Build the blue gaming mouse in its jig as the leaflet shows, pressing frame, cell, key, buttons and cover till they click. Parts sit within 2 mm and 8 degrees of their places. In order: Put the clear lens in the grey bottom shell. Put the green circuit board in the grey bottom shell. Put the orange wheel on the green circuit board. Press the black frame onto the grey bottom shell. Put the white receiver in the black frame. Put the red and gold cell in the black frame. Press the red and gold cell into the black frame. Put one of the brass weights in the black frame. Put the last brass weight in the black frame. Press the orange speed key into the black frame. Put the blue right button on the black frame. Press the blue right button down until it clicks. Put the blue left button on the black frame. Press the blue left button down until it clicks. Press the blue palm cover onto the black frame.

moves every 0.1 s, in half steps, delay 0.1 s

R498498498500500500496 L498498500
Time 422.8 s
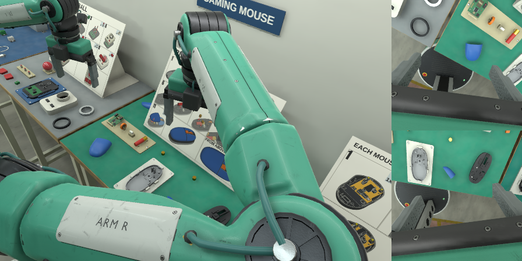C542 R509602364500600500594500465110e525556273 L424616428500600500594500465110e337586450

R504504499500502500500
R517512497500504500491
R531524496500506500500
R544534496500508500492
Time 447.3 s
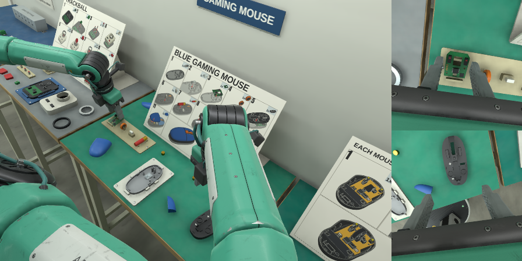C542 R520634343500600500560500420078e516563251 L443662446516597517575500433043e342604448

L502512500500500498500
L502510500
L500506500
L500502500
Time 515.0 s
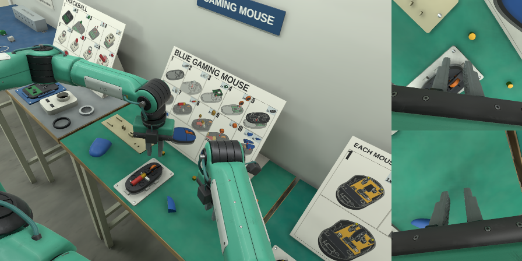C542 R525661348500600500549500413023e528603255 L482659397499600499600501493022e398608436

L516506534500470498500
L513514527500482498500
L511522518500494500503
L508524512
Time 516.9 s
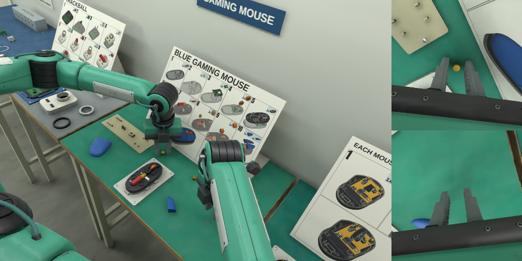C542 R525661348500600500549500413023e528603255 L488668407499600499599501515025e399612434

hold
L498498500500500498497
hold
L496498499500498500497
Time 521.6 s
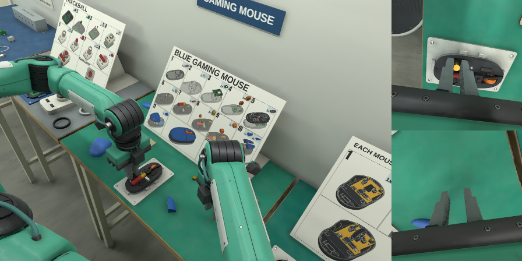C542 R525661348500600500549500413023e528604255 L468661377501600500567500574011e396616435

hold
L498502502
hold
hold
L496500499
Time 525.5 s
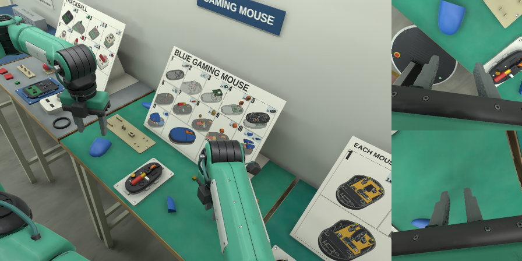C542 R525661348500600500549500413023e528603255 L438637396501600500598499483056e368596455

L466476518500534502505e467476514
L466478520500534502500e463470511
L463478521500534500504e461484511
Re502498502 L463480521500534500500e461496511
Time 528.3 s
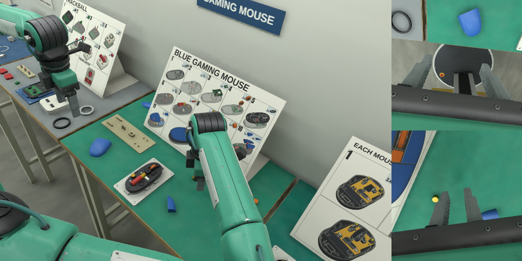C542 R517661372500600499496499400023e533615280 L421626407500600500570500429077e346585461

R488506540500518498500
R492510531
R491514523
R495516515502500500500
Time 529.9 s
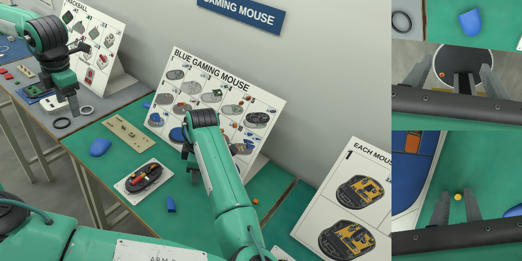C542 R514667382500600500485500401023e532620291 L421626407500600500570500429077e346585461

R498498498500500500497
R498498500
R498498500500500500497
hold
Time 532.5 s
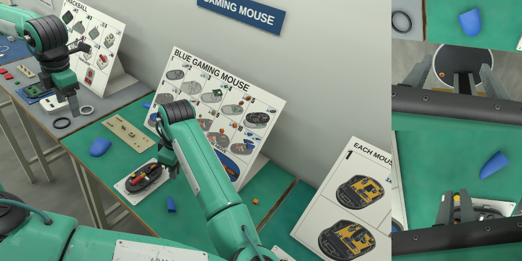C542 R497658375500600500456500410011e532620291 L421626407500600500570500429077e346585461

R428494474500532500500
R429496476500530500500e498506520
R443502489500518500500e502498523
R459508500e501490529
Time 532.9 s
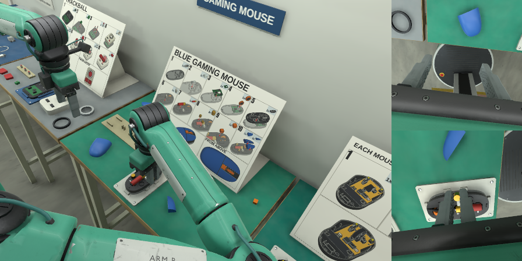C542 R482657370500600500436500423010e532622294 L421626407500600500570500429077e346585461

R477512504e500494518
R489510502
R494506499
R496504499
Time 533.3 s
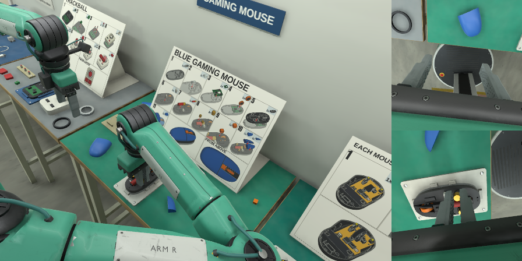C542 R477659370500600500434500425011e532621298 L421626408500600500570500429077e346585461

hold
R498500500
hold
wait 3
R496500497
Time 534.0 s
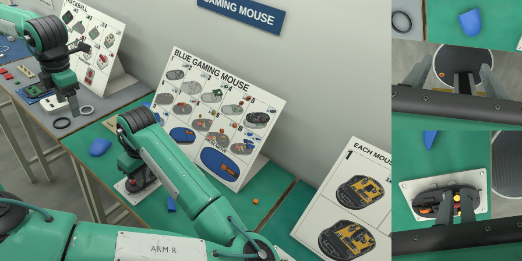C542 R476660370500600500434500425010e532621298 L421626407500600500570500429077e346585461

R494500497
R494500497
R498502498
hold
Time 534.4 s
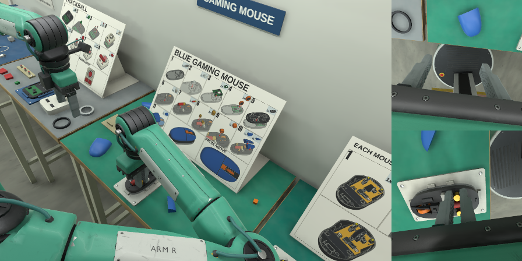C542 R476660370500600500434500425010e532622298 L421626407500600500570500429077e346585461

R498502500500502500500
R498498500500500500500
hold
hold
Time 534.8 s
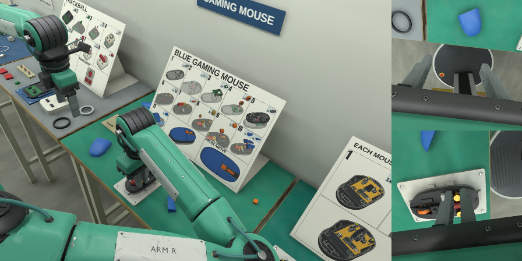C542 R476661370500600500434500425011e532622298 L421626407500600500570500429077e346585461

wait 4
R498498500500502500500
hold
R500500500
hold
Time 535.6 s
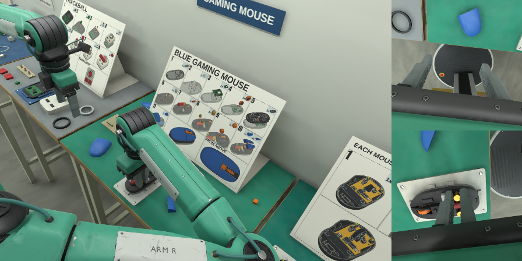C542 R476661370500600500433500425011e532622298 L421626407500600500570500429077e346585461

R498500500
R496500499
R496502499
R498502500
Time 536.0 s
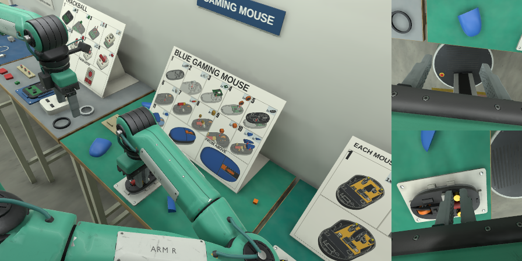C542 R476661370500600500433500426011e532622298 L421626407500600500570500429077e346585461

hold
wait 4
R498498500500500500503
hold
hold
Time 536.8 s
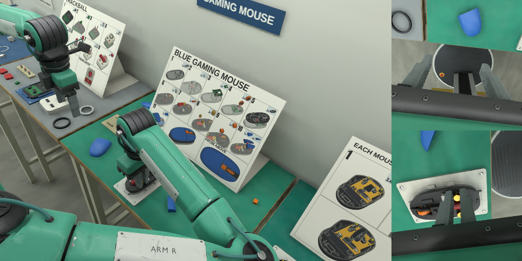C542 R476661370499600500433500425012e531622298 L421626407500600500570500429077e346585461

hold
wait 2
R498494500
R498486500
R498478500
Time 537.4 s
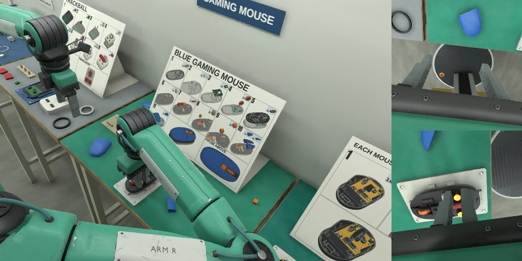C542 R476661370499600500433500425014e531622298 L421626407500600500570500429077e346585461

R500472500500498500503
R516474499500488500500
R533478496500476500504
R548482493500468498500
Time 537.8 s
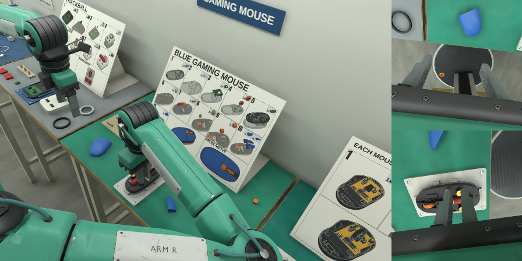C542 R478656370499600500438500422014e532620298 L421626407500600500570500429077e346585461

R552484494500464498505
R554490494500464500500
R553496492500464500500
R553500492500464498500
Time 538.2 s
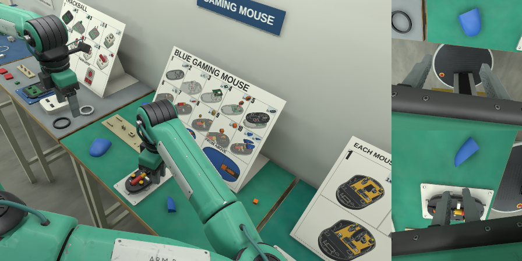C542 R490654369499600500460500408019e533615290 L421626407500600500570500429077e346585461

R553502490500464498500
R555502490500464500500
R555502490500464500503
R557502491500464500500
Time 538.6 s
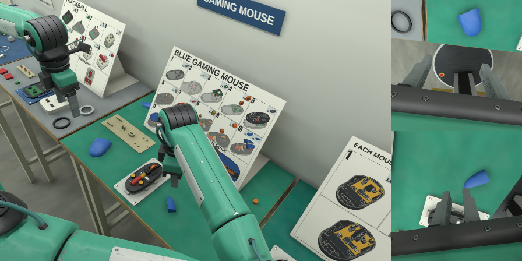C542 R500654368500600500482500402019e533612282 L421626407500600500570500429077e346585461

R557502491500464498500
R553502492500464498500
R551502492500464500500
R551504492500462500500
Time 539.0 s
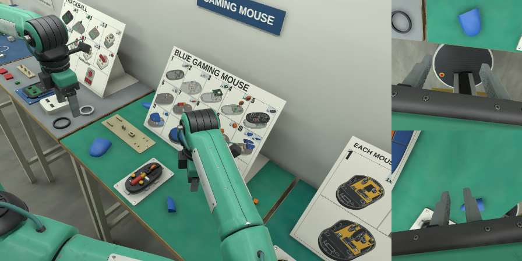C542 R513655366500600500512500401022e533610276 L421626407500600500570500429077e346585461

R553506492500462498500
R554506492500464498500
R557504491500464500503
R557502491500464500500
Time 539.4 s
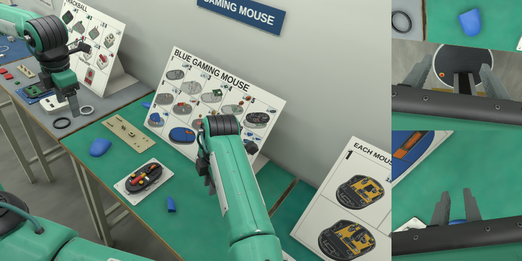C542 R525657364500600500538500407022e532609272 L421626407500600500570500429077e346585461

R557500491500464498500
R557502491500464498500
R557504491500464498500
R555504490500464500500
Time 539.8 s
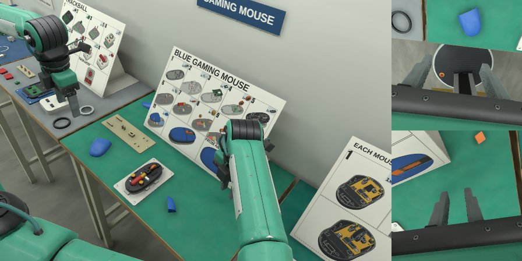C542 R538658362500600500561501420025e532608269 L421626407500600500570500429077e346585461

R555500490500464500500
R555500490500464498500
R552502494500464498500
R543510500500472498500
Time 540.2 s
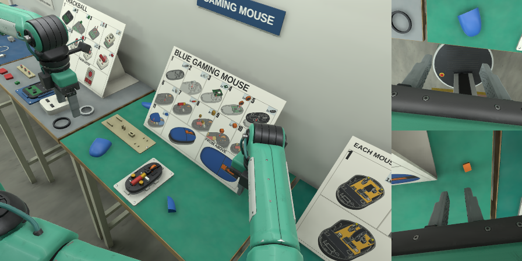C542 R550659360500600500579501439025e532607269 L421626407500600500570500429077e346585461

R531518506500480498500
R521526508498488500500
R515528509498492500500
R507526505
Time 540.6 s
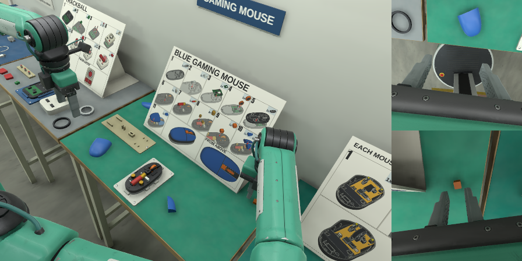C542 R557663362499600500587500450025e532609271 L421626407500600500570500429077e346585461

R502520500
R498514500
R496508499
hold
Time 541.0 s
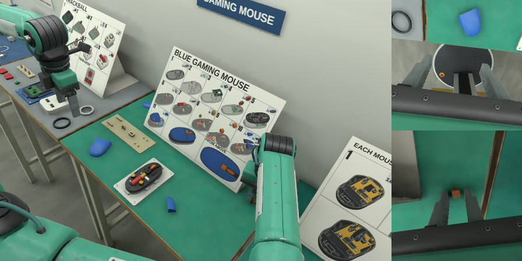C542 R557668362500600500587500451025e532610272 L421626407500600500570500429077e346585461

hold
R498498500
hold
R498498500500500500492
hold
R498496500500500500493
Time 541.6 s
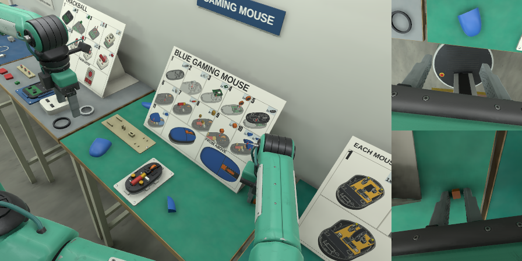C542 R557668362500600500587500451017e532610272 L421626407500600500570500429077e346585461

hold
R498496502502500498495
hold
R496498499500500500500
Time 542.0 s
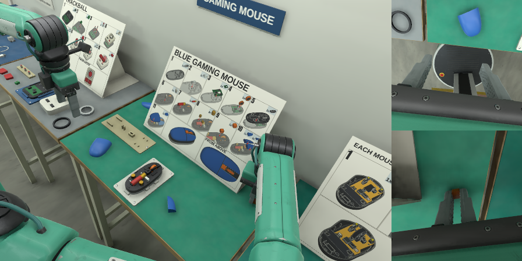C542 R557668362500600500587500451011e532610272 L421626407500600500570500429077e346585461

hold
hold
hold
R498490500
R494482497e502490500
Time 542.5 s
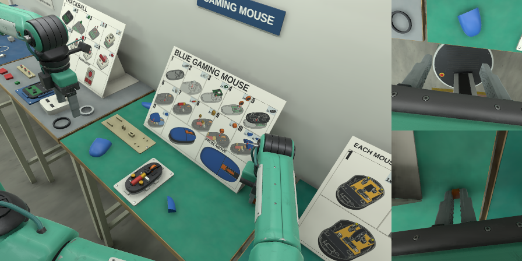C542 R557668362500600500587500451011e532610272 L421626407500600500570500429077e346585461

R483468495500502500500
R471458492500504500500
R453452493500506500500
R438454496500506500500
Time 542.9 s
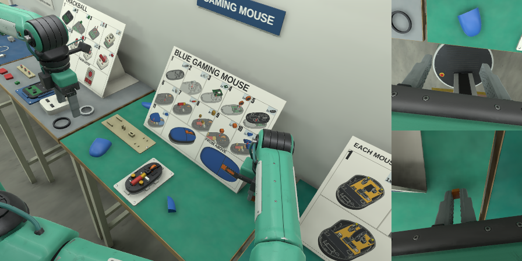C542 R554663361500600500587500450011e532608271 L421626407500600500570500429077e346585461

R425468506498506500500
R419484519500508500500
R412494523500508500500
R408496523500506502500
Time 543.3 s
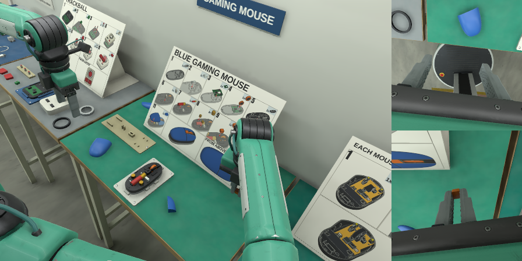C542 R540656363501600500584500446011e532607270 L421626407500600500570500429077e346585461

R409496525500506502500
R413496526500506500500
R411496525500506500500
R408498523500506500500
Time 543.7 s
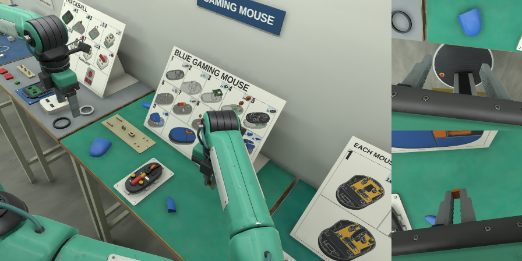C542 R522656368500600500581500442011e533610276 L421626407500600500570500429077e346585461

R408500521500506500500
R410498523500506502500e501516557
R410494523500506502500e500514561
R408492523500506500500e499514565
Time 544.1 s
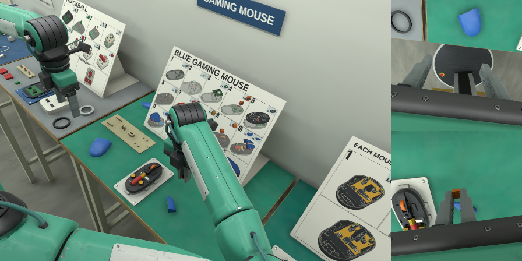C542 R503656373500600500579500438011e534613286 L421626407500600500570500429077e346585461

R406492522500506500500
R410492521500506500500
R431498519
R454504517
